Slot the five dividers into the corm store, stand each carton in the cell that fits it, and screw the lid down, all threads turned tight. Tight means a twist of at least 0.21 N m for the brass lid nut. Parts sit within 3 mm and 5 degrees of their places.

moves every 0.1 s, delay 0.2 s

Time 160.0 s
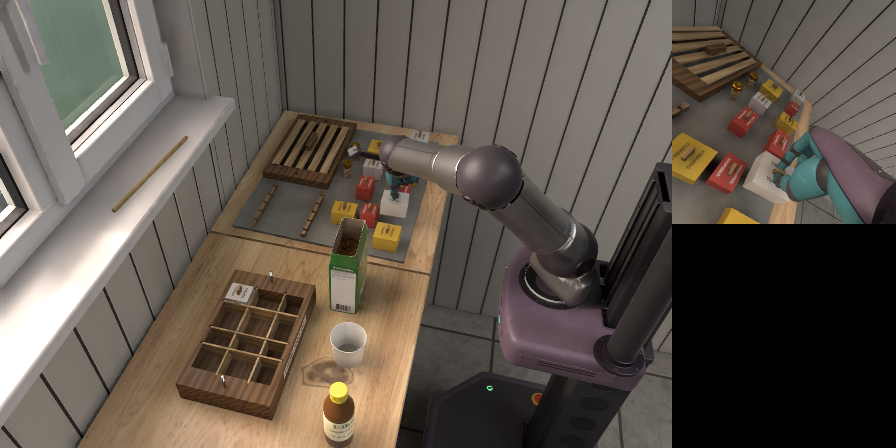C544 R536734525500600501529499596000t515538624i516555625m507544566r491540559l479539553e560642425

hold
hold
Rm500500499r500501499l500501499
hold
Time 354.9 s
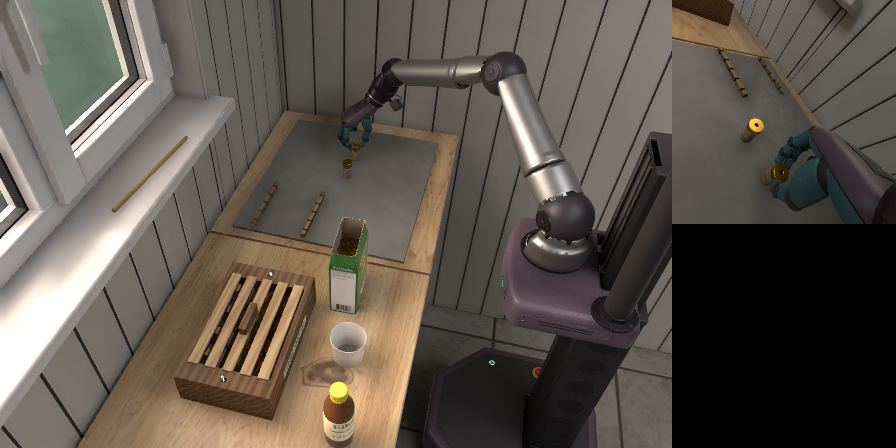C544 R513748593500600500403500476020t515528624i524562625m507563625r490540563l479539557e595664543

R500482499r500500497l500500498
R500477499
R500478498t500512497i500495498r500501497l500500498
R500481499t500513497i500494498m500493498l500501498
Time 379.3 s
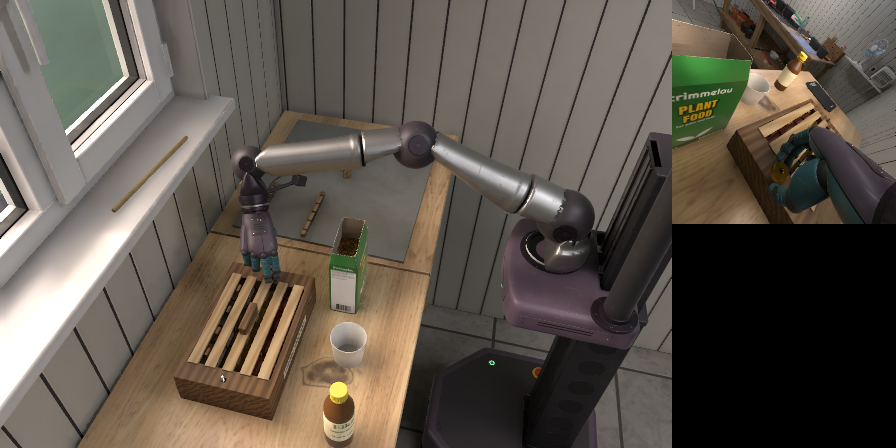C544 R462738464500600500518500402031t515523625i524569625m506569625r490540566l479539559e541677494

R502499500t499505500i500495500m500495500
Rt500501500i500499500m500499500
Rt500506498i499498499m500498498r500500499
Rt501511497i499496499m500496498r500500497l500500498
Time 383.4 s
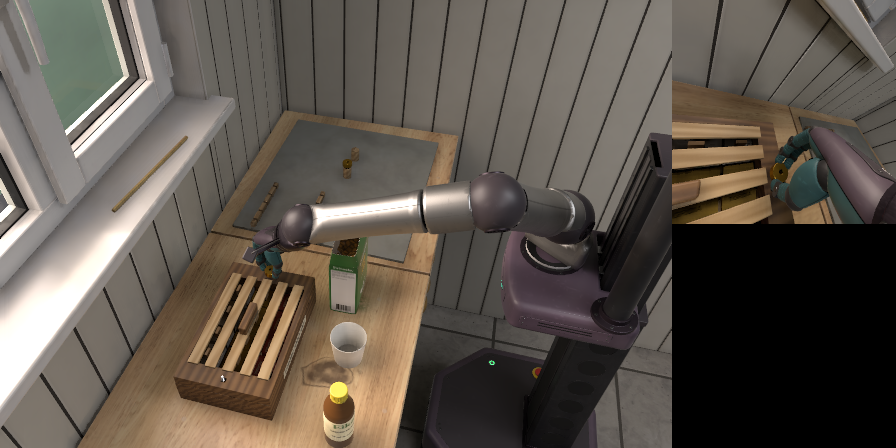C544 R462738463499600499445500584020t515528624i524563625m507563626r490543556l478542551e564657426

R502501501500543499500
R503500501500539499500t502512497m499492496
R502500501500535499500
R502500502499532499500t501510498i499495499m499493497
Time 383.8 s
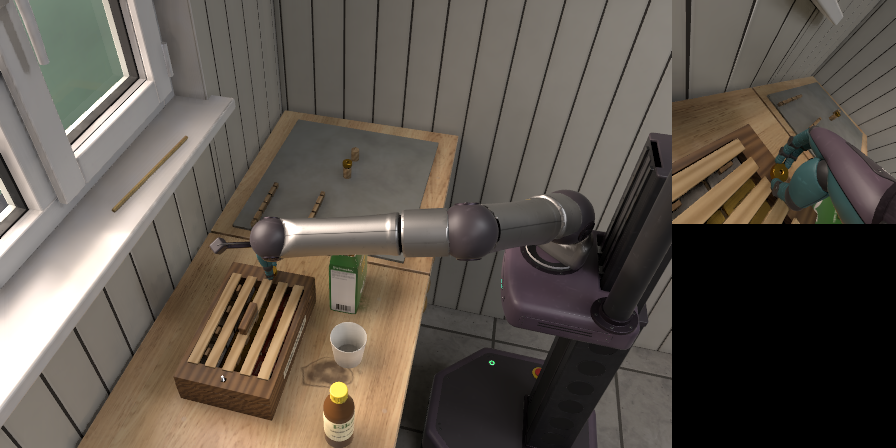C544 R462738463499600500496500600019t516529624i524563625m507564626r490543556l478542551e555671424

R502500501499525499500t501508499i500496499m500494498
R502500501499515499500
Rt501509498
Rt501508498
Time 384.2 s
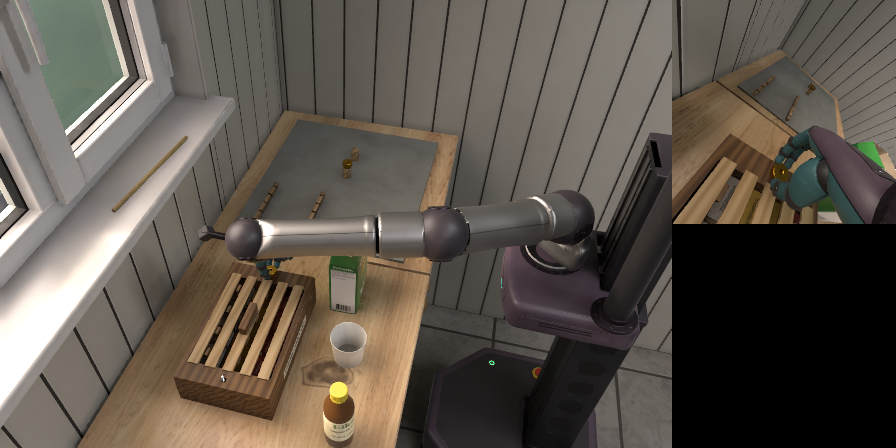C544 R462738463500600500531500595020t516529624i524563625m506564626r490543556l478542551e546681433

R502500501500500500500t500509498
Rt500510497m499493497
Rt500512497i499495498m499492497
Rt500509498i499496499m499494498
R502499501t500503500i500499500m500498500
R502497501500498500500t500499500i500501500m501501500
R502496501500487500500t500497500i500503500m501504500
R502496501500472500500t500495500i500505500m500506500e525477472
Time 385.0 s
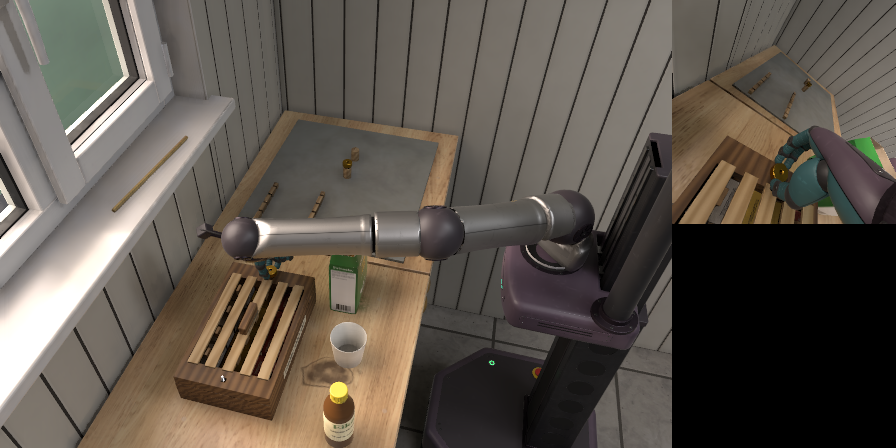C544 R462738463500600500533500594020t516528625i524563625m506564626r490543556l478542551e544682435

R503495500500456501500t499483500i500517500m500516500r500498504l501498502e539463463
R503496499500443501500m500513500r500499503l500499503e546454467
R503496500500435501500t499491500i499511500r500498507l501498506
R502498500500432500500i499503500l500499503
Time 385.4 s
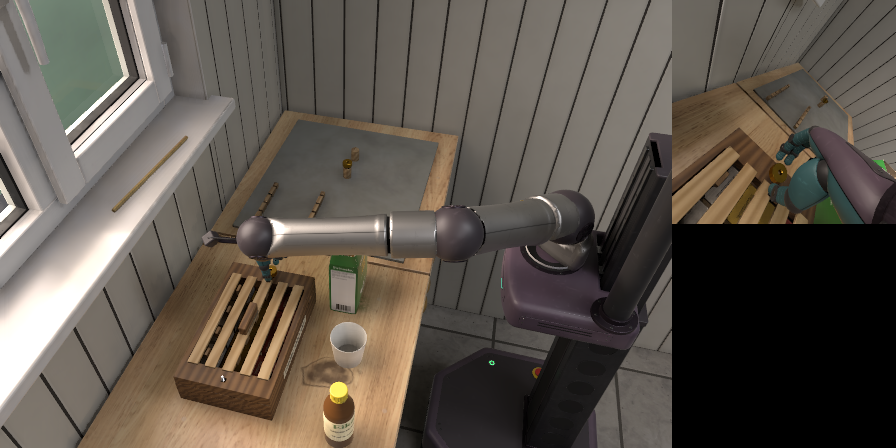C544 R462737463500600499501501600042t516518625i525574626m507575626r490542558l478541552e551676428

R501498500501431501500r500500504l501498503
R500498500500431501500r500500502l500499503
R500497501500436502500r500500502
R499496501500442502500
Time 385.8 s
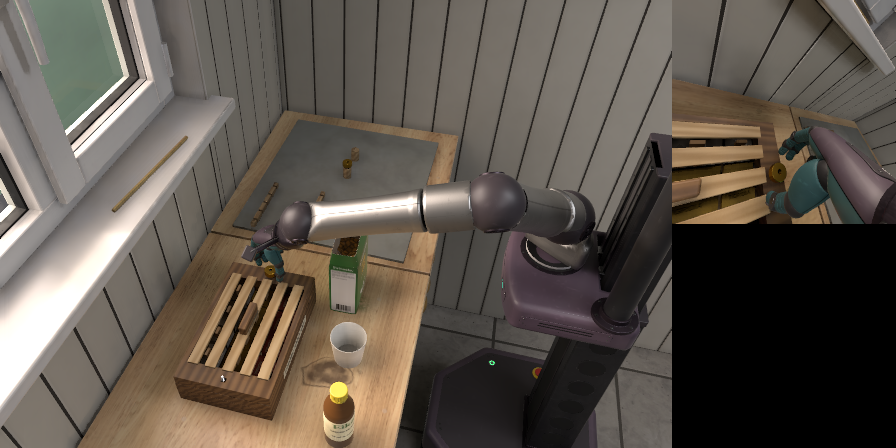C544 R462737463501600499431502572053t515513625i524580626m507581626r490541564l479539557e564657427

R500495501500449502500r500500502
R500495501500453502500
R501495502499454501500
R500496503499453501500
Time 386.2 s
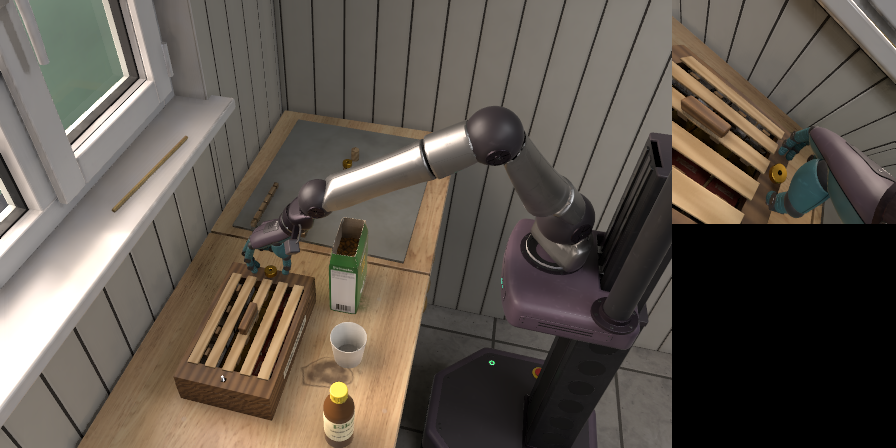C544 R462737463502600500401502514053t515513625i524580626m507581626r490541566l478539559e566641451

R501497503499447501500
R501498503498440501500
R501498503498434501500e475541568
R501499504498432501500t500504500i500497500m500497500
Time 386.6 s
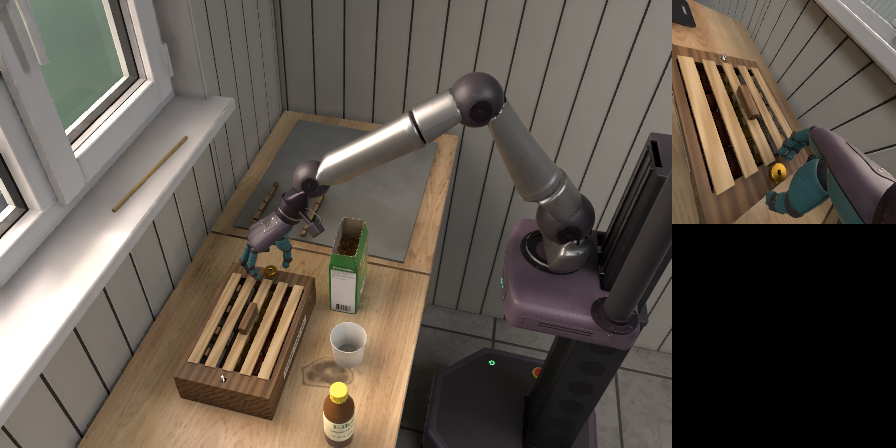C544 R462737463502600502409502459053t515513625i524580626m507581626r490541566l478539559e563641479

R502500502498431501500t500504499i500498500m500497499r500500499
R502502501498433500500i500495500m500495500r500499500
R501503500498441500500t500504500i500495500m500494500
R501504500499451499500t500504500i500495500
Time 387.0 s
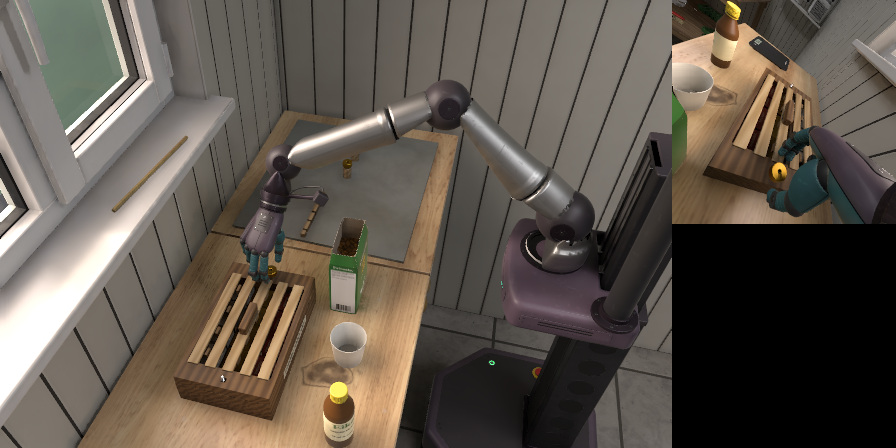C544 R462737464500600502455501411048t515515625i524579626m507578626r490541566l478539559e554655497

R501503501499469499500i500494500m500494500
R502501501500484499500t500504500i500494500m500494500
Rt500504500i500494500m500494500
Rt500504500i500494500m500494500
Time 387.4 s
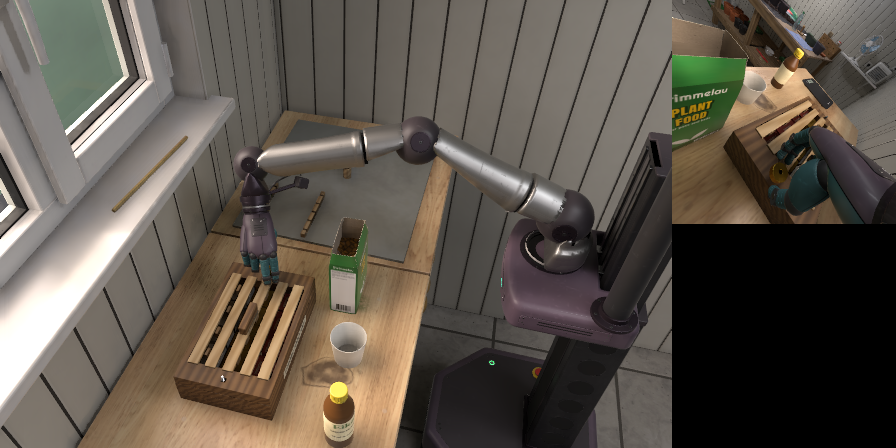C544 R462738463500600500516500401036t515520624i524572626m507571626r490540566l478539559e542674494

Rt500504500i500494500m500494500
Rt500504500i500494500m500494500
Rt500504500i500494500m500499500
Rt500505500i500499499
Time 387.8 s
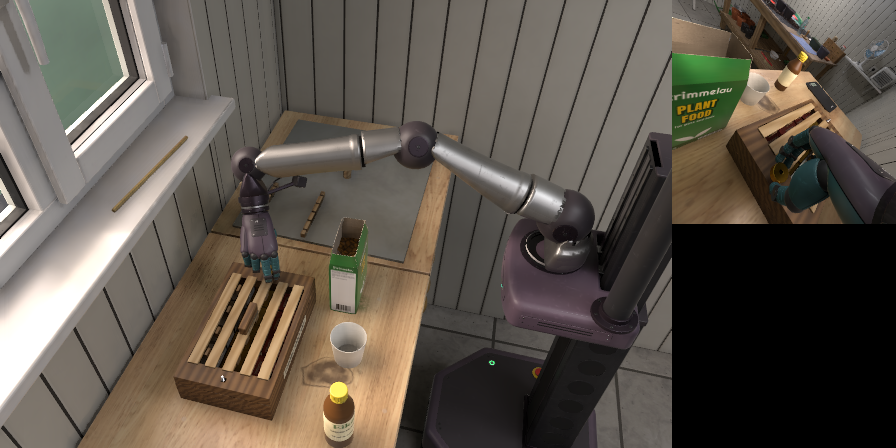C544 R462738463500600500518500402025t515524624i524565626m507565626r490540566l478539559e541676493

Rt500502500i500497499m499497499
Rt500506498i499495498m499493497r500501498l501501499
Rt500508498i499493498m499492497r500500497l501501497
Rt500509497i498493498m500492497r500500497
Rt501510498i498493498r500500497
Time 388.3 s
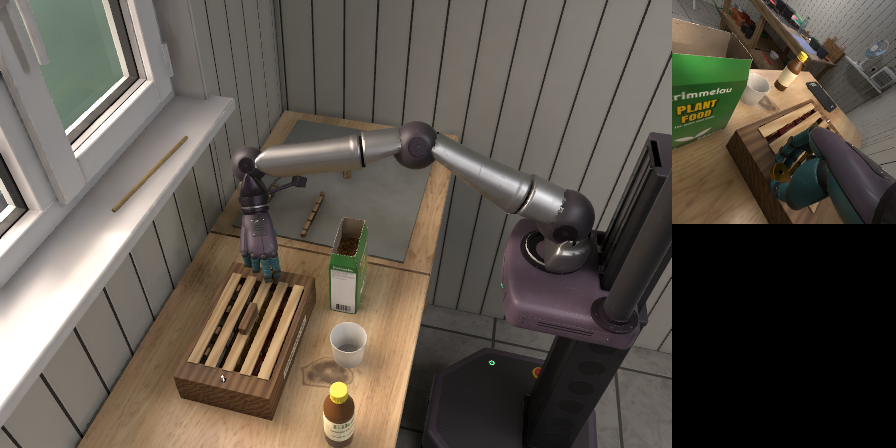C544 R462738463500600500518500402021t515527624i524563626m506563626r490540565l479539558e541676493

Rt501511497i498492498r500500497l500500498
Rr500500497l500500498
Rr500500497l500500498
Rr500500497l500501498
hold
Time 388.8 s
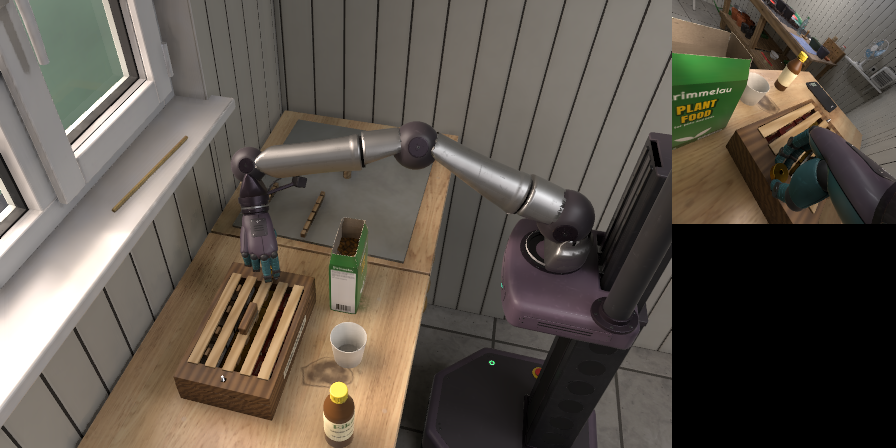C544 R462738463500600500518500402020t515528624i524562626m506563625r490540561l479540555e541676493

R501499501500505500500r500501498l500501498
R501499501500513501500
R502499502500523501500
R502499502500529501500r499501499l500501499
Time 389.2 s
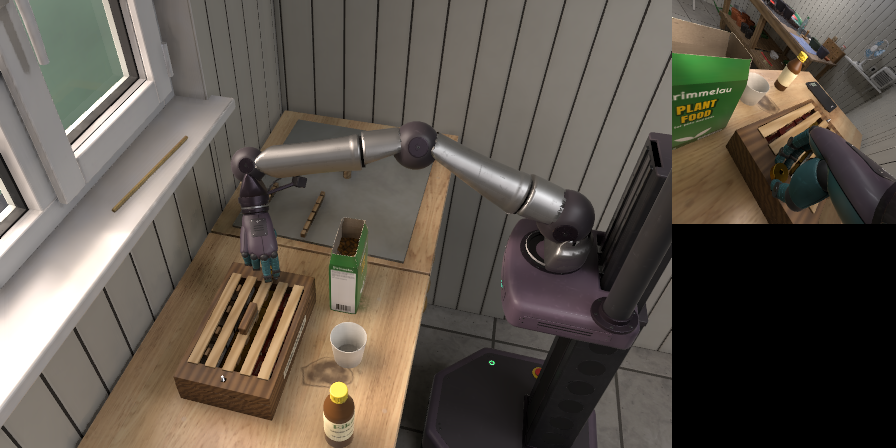C544 R462738463500600500517500401019t515528624i524562626m506563625r490540558l479541553e541676493

R501499502500534500500
R501499503500537500500
R501499503500541500500r500501499
R501498503500545501500
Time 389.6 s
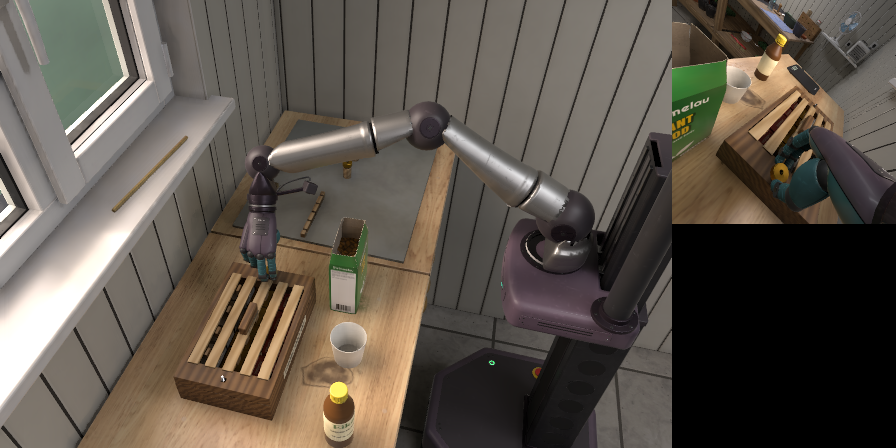C544 R462738463500600500493500400019t515528624i524562626m506563625r490541557l478542551e547666498

R501498503500549501500
R501498503500553501500
R501498502500552501500
R501498502500548501500
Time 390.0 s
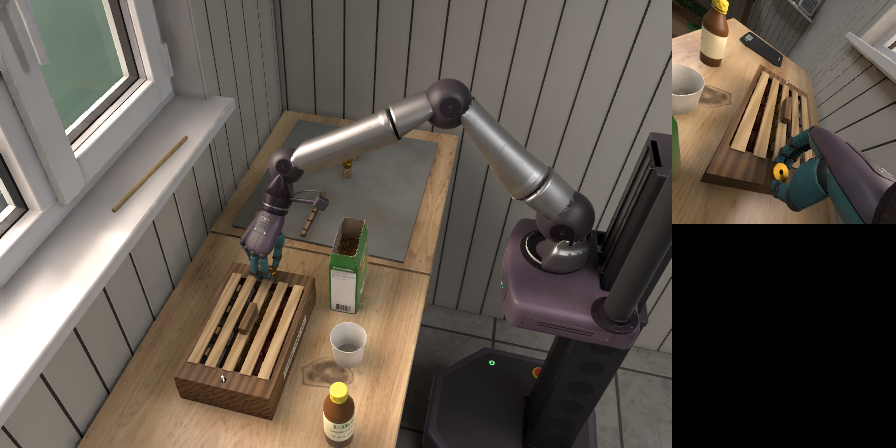C544 R462738463500600500443500418019t515528624i524562626m506563625r490542556l478542551e556653497

R501498501500542501500
R501498501500536500500
R502498501501531500500
R502498501501528500500
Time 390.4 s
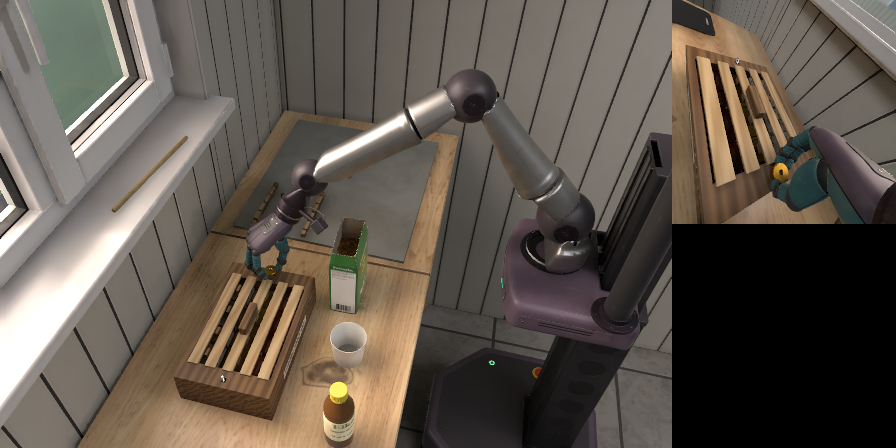C544 R462738463500600500408500461019t515528624i524562626m506563625r490542556l478542551e563642483

R502498501501526500500
R502498501500524500500
R502498501500524500500
R502498501500525500500
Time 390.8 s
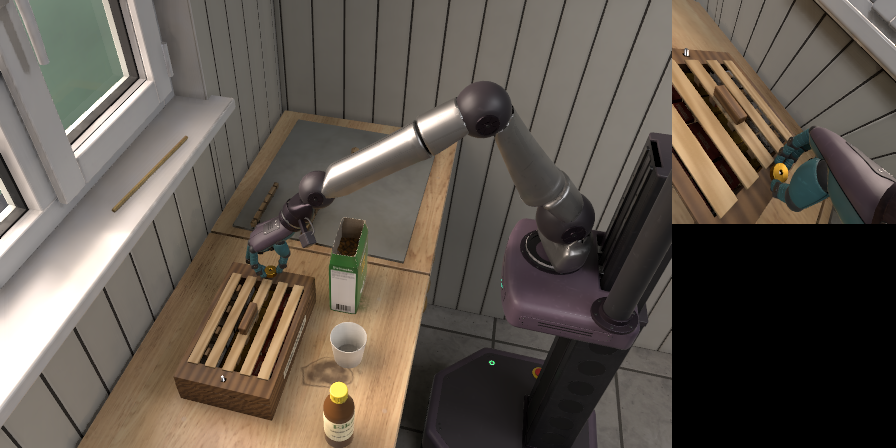C544 R462738463500600500400500495019t515528624i524562626m506562625r490542556l478542551e565639467

R502498501501526500500
R502498500501528500500e503519443
R502498500501531500500
R502498499501536500500
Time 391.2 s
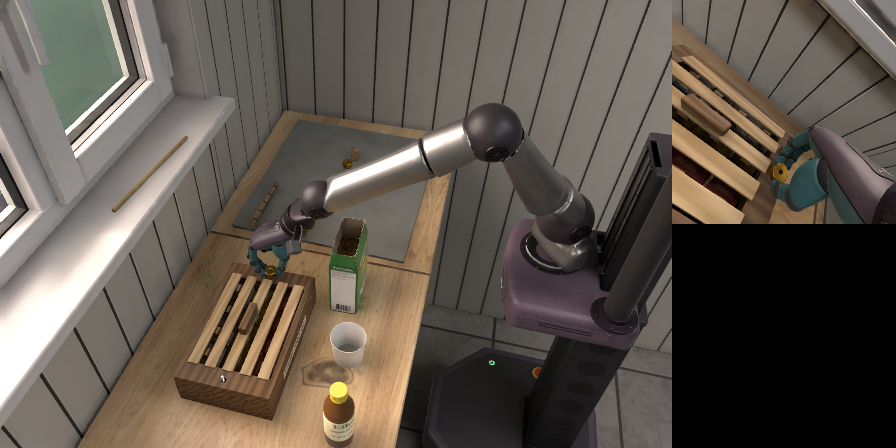C544 R462738464500600499403500524019t515528624i524562626m506562625r490542556l478542551e566642451

R502498499500542500500
R502498499500549500500
R502499499500552500500
R502499500501552500500
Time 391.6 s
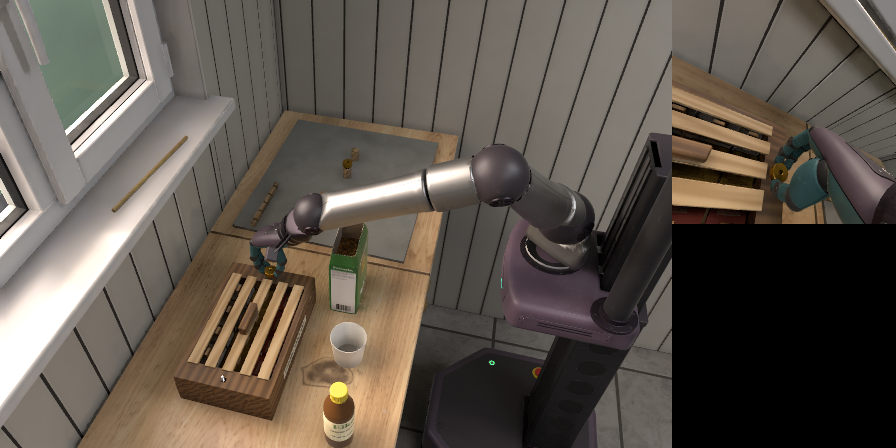C544 R462738464500600500419500559019t515528624i524562626m506562626r490542556l478542551e566651432

R503500500501549500500
R503500500500546500500
R502500500500542499500
R502500500499538499500
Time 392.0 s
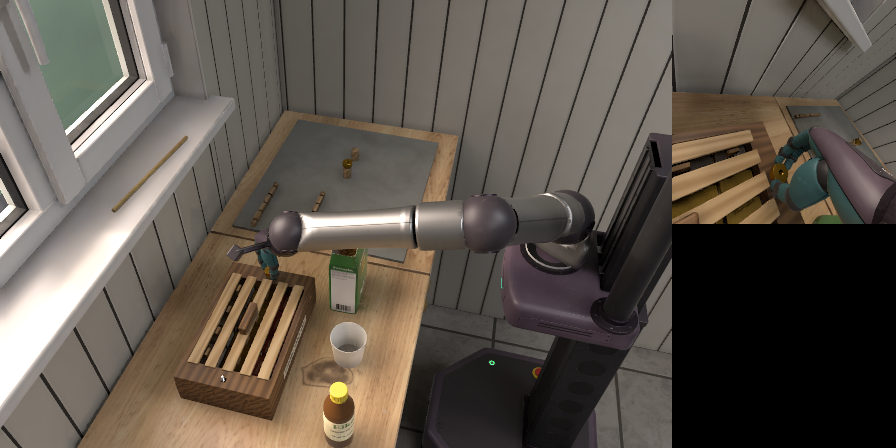C544 R462738464499600500466500594019t515528624i524562626m506563626r490542556l478542551e560666422

R501500500500535499500
R501499500499532500500
R501499500500525500500
hold
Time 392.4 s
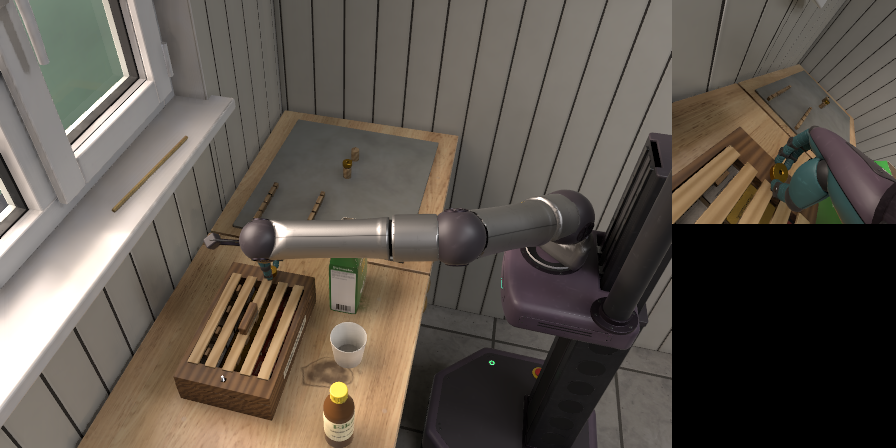C544 R462738464500600500512500599019t515528624i524562626m506563626r490542556l478542551e550678427

hold
R502499500499501500500
Ri498491497r500501499
hold
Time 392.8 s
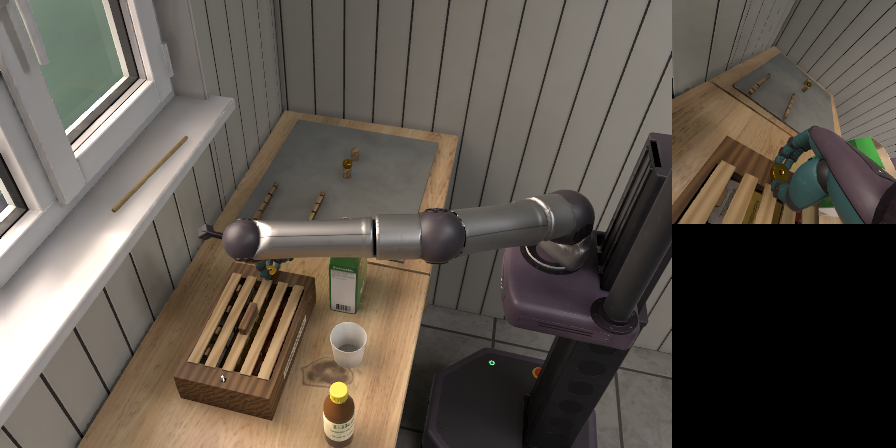C544 R462738464500600501533499594019t515528624i524562626m506563626r490542556l478542551e544683434

R501499500t501508498i499493498m500495498r500501500
R501498500t500503499i500498499m500498499r500499500
R501497500499497500500t500499500i500501500m500501500
R501496500499486500500t500497500i500503500m500503500
R502495501499472500500t500495500i499505500m500505500
